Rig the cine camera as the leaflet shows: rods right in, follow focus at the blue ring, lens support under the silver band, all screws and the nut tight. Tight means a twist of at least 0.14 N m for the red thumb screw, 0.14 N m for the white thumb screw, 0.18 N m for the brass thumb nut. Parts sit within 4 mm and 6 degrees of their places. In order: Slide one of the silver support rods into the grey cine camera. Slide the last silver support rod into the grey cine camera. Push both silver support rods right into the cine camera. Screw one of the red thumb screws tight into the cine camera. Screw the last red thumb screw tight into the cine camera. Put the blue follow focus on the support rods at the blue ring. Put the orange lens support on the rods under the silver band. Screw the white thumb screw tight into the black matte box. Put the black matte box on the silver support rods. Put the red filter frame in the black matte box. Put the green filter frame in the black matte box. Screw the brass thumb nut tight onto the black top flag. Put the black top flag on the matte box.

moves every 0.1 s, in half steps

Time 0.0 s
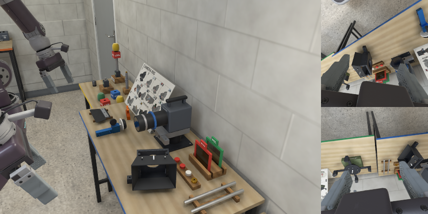C528 R441597350532592523448497585094e380502371 L401612498534594494533495594094e361504463

hold
B503502501
B511506505
B523513509
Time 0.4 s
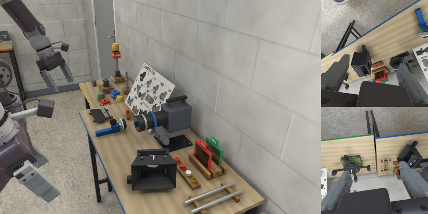C528 R442597351532592524448496585094e382502372 L401611499534594494532494594094e362504465

B533519514
B542525518
B549529520
B553531522
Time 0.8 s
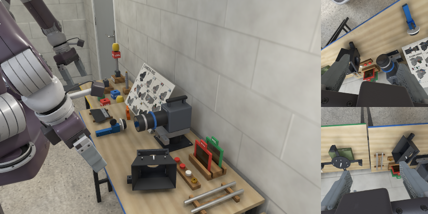C528 R462597374530592525443496582094e397502388 L413612520534594496527495596094e373504480

B555532523
B555532523
B551530522
B545527519
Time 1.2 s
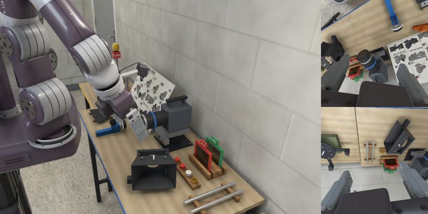C528 R482597401528592527437497578094e416502411 L423612543534594498520495598094e386504501

B539523516
B530517512
B518510508
hold
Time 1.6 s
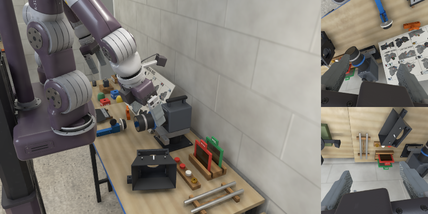C528 R491597415527592527435497576094e426502425 L427612555534594499517495598094e392504512

hold
hold
hold
hold
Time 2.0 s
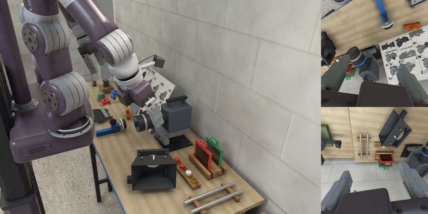C528 R489597413528592528435496576094e426502425 L426612553534594499517494598094e392504513

hold
hold
hold
hold
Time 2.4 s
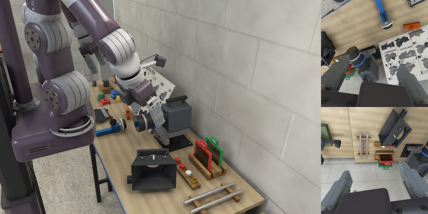C528 R490597414527592528435497576094e426502425 L427612554534594499517495598094e392504513

hold
R500512500e500512500 L500512500e500512500
R501528501e500528500 L501528501e500528500
R501540501e500540500 L501540501e500540500
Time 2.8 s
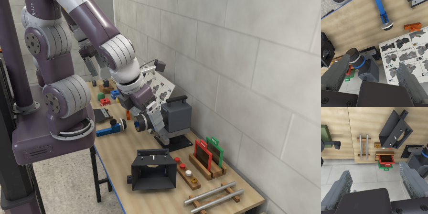C528 R490600414527592528435496576094e426505424 L427615554534594499517495598094e393507513

R500542500e500542500 L500542500e500542500
R500534500e499540501 L500536500e499538496
R500520500e497524503 L500520500e499524496
hold
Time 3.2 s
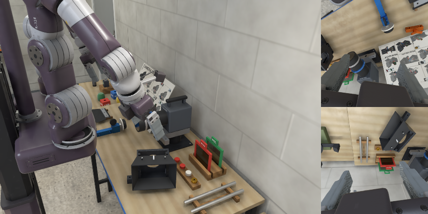C528 R490608414528592528435497576094e426513425 L427622554534594499517495598094e392514513

hold
hold
hold
R506506500496494498500 L501502499500506500500
R510514502492486497500 L504506499503516500500
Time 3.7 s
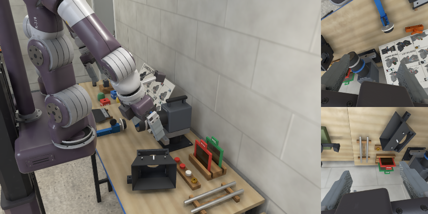C528 R490608414527592527434498575094e426512424 L427622554534594499519495598094e393514513

R517524504487476495500 L510512499504526499500
R524534505482466492460 L514516501504536499500
R532546506476456489460 L520522501507548499500
R538554509471448486460 L523526501510558496500
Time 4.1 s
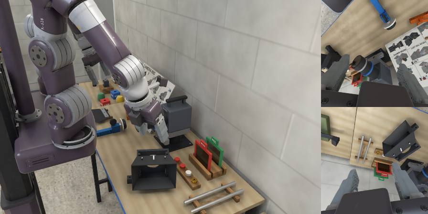C528 R495616415526594522418510556054e434513420 L430626554534594493544491589094e395516519

R545562511467440484476 L525530501512566495500
R548566511464434484500 L525532501512572492500
R549568509463432483500 L525532501515574489500
R549568512464432481500 L527532503516574488500
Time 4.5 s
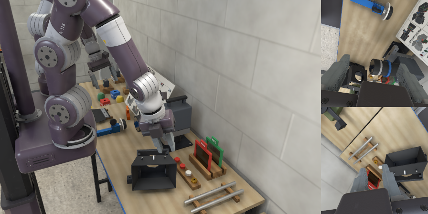C528 R505630417529595510404528507030e451517418 L435633554532593484582481553094e401521529

R548566511464432481500 L525532501515574487500
R548566511463432483500 L525532501516572485500
R549566512467430484500 L525532501516572482500
R552570515469428487500 L525534501516572482500
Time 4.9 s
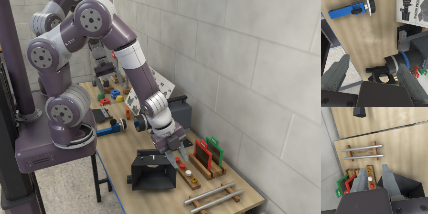C528 R516646419537593502419533452030e459532420 L441641555531592477595468500094e406527537

R550572516472426490500 L527534503516572482500
R550574516475426493500 L528534504518570481500
R552574518479424495500 L528534501519570480500
R550574519480424496500 L528534501518570478500
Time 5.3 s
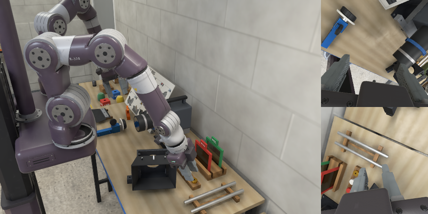C528 R526660423538592505453525415030e465552420 L447648555530592473579460454094e412535543

R549576518479424498500e562570497 L527534503519570477500
R549576518479424498500 L527536503519570477500
R547572516482430498500 L530536503519570477500
R542562513483436496500 L530534503521568475500
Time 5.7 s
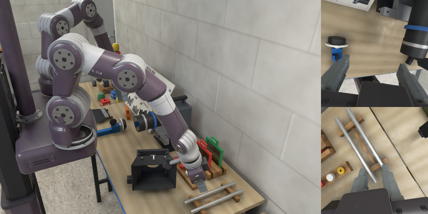C528 R538679427533594513512509401030e478568420 L454657556529591469530461413094e418544547

R534554510485446498500 L525534504520568474500
R528546510487458498500 L525534504520568474500
R521542508493474498500e535538503 L528536504522568474500e512524508
R515534505497488497500 L528536504522566474500
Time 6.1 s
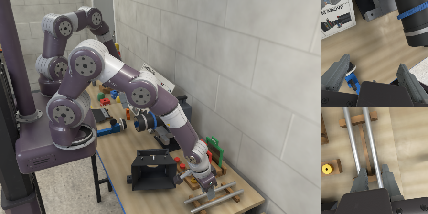C528 R544691430529595515543501410030e486580421 L461665556529590467476474407094e422552549

R510520502 L528532504520562474500
R503504500 L522528504518554475500
R497498500500500500500 L517522504516544480500
L513518502513536485500
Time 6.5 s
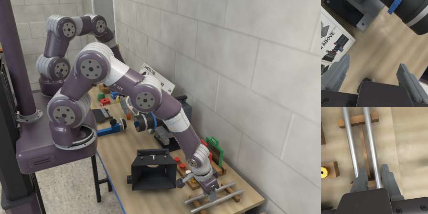C528 R545693430529594515544500410030e488582421 L466672557530589466436493423094e426560550

L510512502509524489500
L507508502507514493500
R499498499 L503502500504508496500
hold
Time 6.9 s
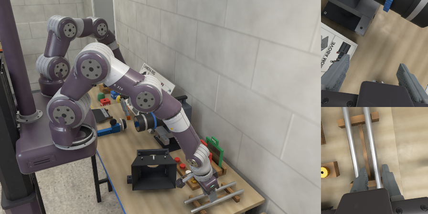C528 R545693430529595515544500410030e488582421 L468674557531589467426500433094e427562550

hold
hold
hold
L497498500
R497496500
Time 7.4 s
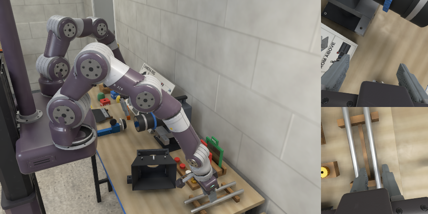C528 R545693430529595515544500410030e488582421 L468674557531589467426501433094e426562550

L496498498
hold
hold
hold
R501518499
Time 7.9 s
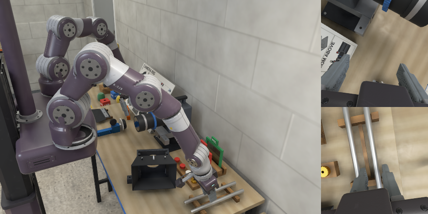C528 R545693430529594515544500410030e488582421 L468674557531589467426501433094e426562550

R508538500501502499500
R514550503
R515552505
R511540506
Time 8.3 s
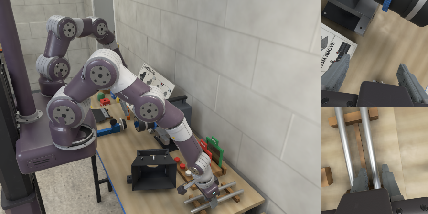C528 R548703431529594515544501410030e491592422 L468674557531589467426501433094e426562550

R506522503
R501506501
hold
hold
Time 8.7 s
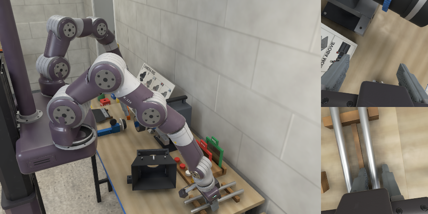C528 R549706431530594515544501410030e491595422 L468674557531589467426501433094e426562550

hold
R497498500500500500477
hold
hold
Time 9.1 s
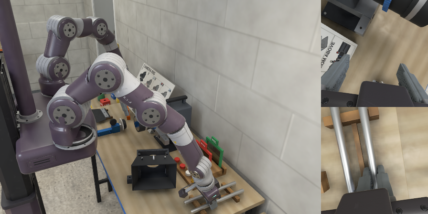C528 R549706432530594515544501410014e491595422 L468674557531589467426500433094e426562550

R499498499
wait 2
R500482500
R499462501
R498438504501504499500
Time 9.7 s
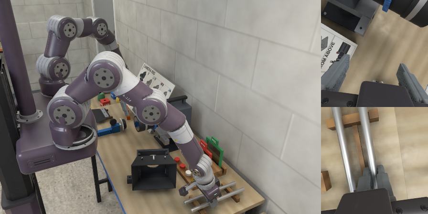C528 R549703432529594515543501410014e491591422 L468674557531589467426500433094e426562550

R494420508503508500500
R491400517503512500500
R488388525503516500500
R476386533503518500500
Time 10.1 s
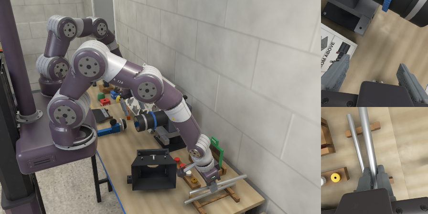C528 R547684435531594514535502406014e488573424 L468674557531589467426500433094e426562550

R461390544503518503500
R438410554503514506500
R418436561500508508500
R404460566498504510500
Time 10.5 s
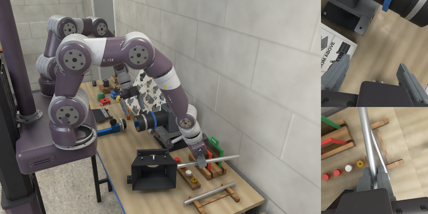C528 R537666444530595511525503403014e481551431 L468674557531589467426500433094e426562550

R399476568498500513500
R417486557497498511500
R439490543498498507500e484480533
R447490534498498504500e475488526
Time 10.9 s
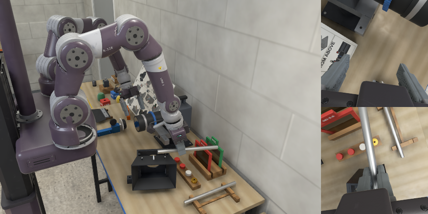C528 R519662456523597508525502403014e476543440 L468674558531589467426500433094e426562550

R446492533497498503500
R430490542497494503500
R410484558496490501500
R396492568494488503500
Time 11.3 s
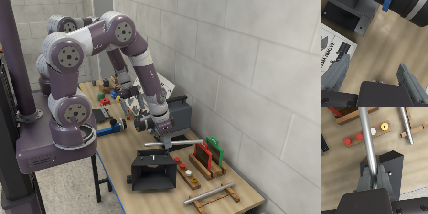C528 R503660466520598506528500404014e464542444 L468674557531589467426500433094e426562550

R394506567493486501500
R398530563493484501500
R405550557491484502500
R413568553492488500500
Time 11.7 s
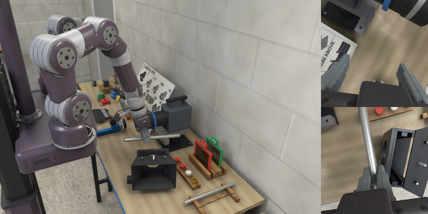C528 R484664478520598501537493407014e452548452 L468674558531589467426500433094e426562550

R420578549493490498500
R425576558499490496500
R429568570506490492500
R431556585513492491500e456560556
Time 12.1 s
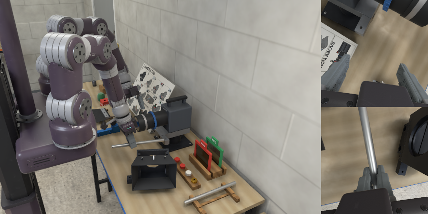C528 R467682492524597498544487411014e444564463 L468674558531589467426501433094e426562550

R435544595520496490500
R446534595522498491500e459552538 Le503500503
R459526586522500494500
R477516567517502498500
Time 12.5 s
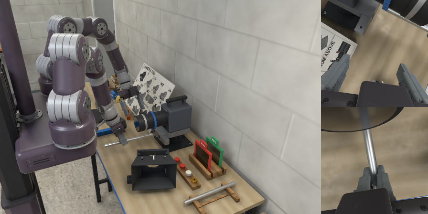C528 R456691512530595510544496410014e435575472 L468674558531589467426500433094e427562550

R494506546
R502500526
R502498509
hold
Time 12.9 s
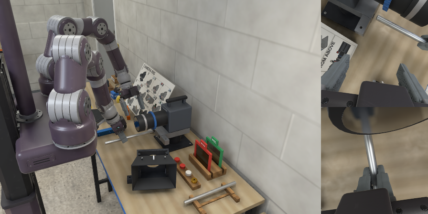C528 R455693518530594513544499410014e435578475 L468674558531589467426500433094e427562550

R499496499
hold
R499496499501498499500
R499498501
R500498503501500499500
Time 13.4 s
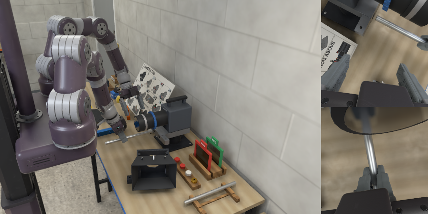C528 R455693519530594514544499410014e435579475 L468674558531589467426500433094e427562550

R503496500
R506496500
R506496500
R507496502
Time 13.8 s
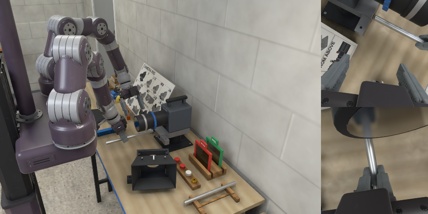C528 R456693520530594514544499410014e436579475 L468674558531589467426500433094e427562550

R508496503
R508496503
R508496503
R510496505
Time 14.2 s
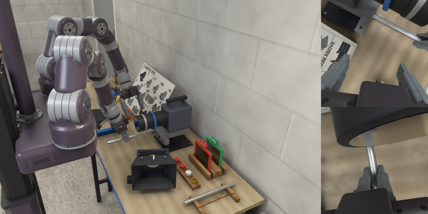C528 R458693521530594514544499410014e437579476 L468674558531589467426500433094e427562550

R511496503
R508494503
R508494503
R510496505
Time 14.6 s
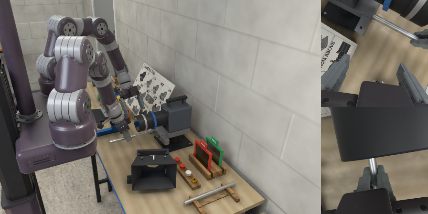C528 R460693522530594514544500410014e438579477 L468674558531589467426500433094e427562550

R511496503
R508496503
R507496502
R503496500
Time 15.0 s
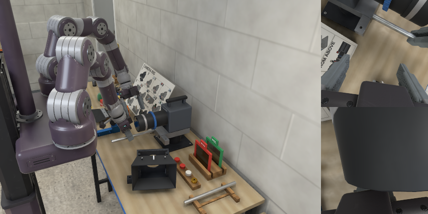C528 R462693523530594514544499410014e440580477 L468674558531589467426500433094e427562550

hold
hold
R499498499500500500515
R499498499500500500512
hold
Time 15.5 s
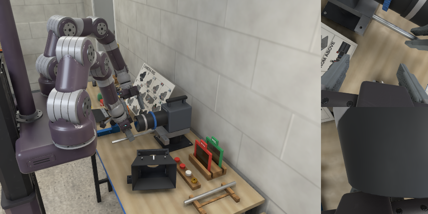C528 R463693523530594514544500410029e440579478 L468674558531589467426500433094e427562550

hold
R499494496
R495480494
R495464486500498500500
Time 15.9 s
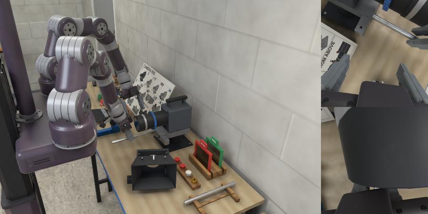C528 R462691523530594514544499410026e439578477 L468674558531589467426500433094e427562550

R503450459496496504500
R513442431490494509500
R522440409487492515500
R529438398486494518504
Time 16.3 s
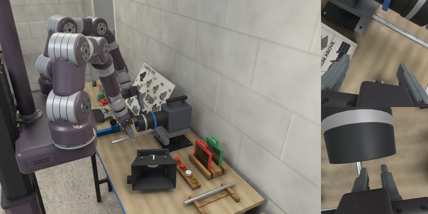C528 R464679510524597511548498412026e443563471 L468674558531589467426500433094e427562551

R532436392489496518500
R533438394494500517500
R543444396498506515500
R554450399502512511500
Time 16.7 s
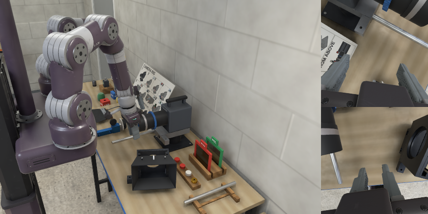C528 R472666489511599508549502413030e453544461 L468674558531589467426500433094e427562551

R571460406507516507500
R586470413508520503500
R596476418510522499500
R603476420512520492500
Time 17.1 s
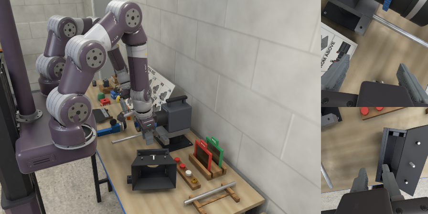C528 R489659471509599514536510407030e473534454 L468674558531589467426500433094e427562551

R604476418509518486500
R603480417506516483500
R603500423504510483500
R601526430499504484500 L500498500
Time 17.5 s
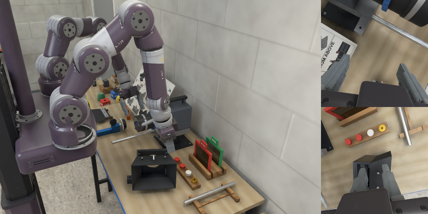C528 R507657456519596519528514405030e482534438 L468674557531589467426501433094e427562550

R593556442496498487500
R584580453495492488500
R574592459492486488500
R567594463489484488500
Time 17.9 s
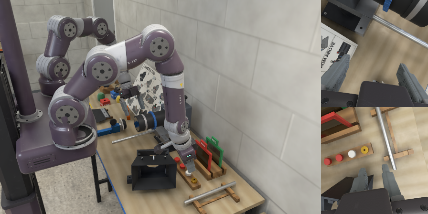C528 R528674445526595518534509407030e497551431 L468674558531589467426500433094e427562550

R558588469491484490500
R546578477492486491500
R532558487493492493500
R519536497
